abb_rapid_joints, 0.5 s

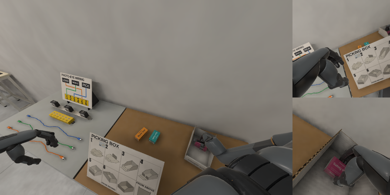R joints -23 93 -52 106 -11 -42 149, 269 -548 31, 0 0 -100, 54 -84 1, 47, tips 17 12 124, 26 76 125, 6 75 125, -15 74 121. L joints 116 117 -132 121 -52 45 147, 421 252 369, -16 -20 -97, -78 63 0, 43, tips 17 -17 123, 26 -76 125, 6 -76 124, -15 -77 121. Torso joints 845. Base. Camera 127 -33 760, 70 -31 -64, -41 -91 0
T_ROB_R: MoveAbsJ [-22.9,92.8,-51.9,106.3,-11.2,-41.9,149.0], vmax, fine, tool0;
T_ROB_R: g_MoveTo 47.0;
T_ROB_R: Set_thumb [16.5,12.0,123.6];
T_ROB_R: Set_index [26.2,75.9,124.6];
T_ROB_R: Set_middle [5.6,75.1,124.7];
T_ROB_R: Set_ring [-15.0,74.0,121.4];
T_ROB_L: MoveAbsJ [115.8,116.8,-131.6,120.6,-51.5,44.6,146.6], vmax, fine, tool0;
T_ROB_L: g_MoveTo 43.1;
T_ROB_L: Set_thumb [16.8,-16.8,123.5];
T_ROB_L: Set_index [26.2,-76.2,124.7];
T_ROB_L: Set_middle [5.6,-76.5,124.5];
T_ROB_L: Set_ring [-15.3,-76.8,120.9];
Set_torso [844.5];
Set_base [0.0,0.0,0.0];

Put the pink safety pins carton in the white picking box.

T_ROB_R: MoveAbsJ [-22.8,92.6,-52.0,106.2,-11.2,-41.9,148.9], vmax, fine, tool0;
T_ROB_R: g_MoveTo 61.6;
T_ROB_R: Set_thumb [16.4,6.2,123.6];
T_ROB_R: Set_index [27.3,84.3,124.5];
T_ROB_R: Set_middle [5.6,84.7,124.7];
T_ROB_R: Set_ring [-16.1,84.6,121.4];
T_ROB_L: MoveAbsJ [115.8,116.8,-131.6,120.6,-51.5,44.7,146.6], vmax, fine, tool0;
T_ROB_L: g_MoveTo 42.9;
T_ROB_L: Set_thumb [16.9,-17.2,123.4];
T_ROB_L: Set_index [26.6,-76.4,124.4];
T_ROB_L: Set_middle [5.6,-76.5,124.4];
T_ROB_L: Set_ring [-15.4,-76.8,120.9];
Set_base [0.2,0.0,0.0];
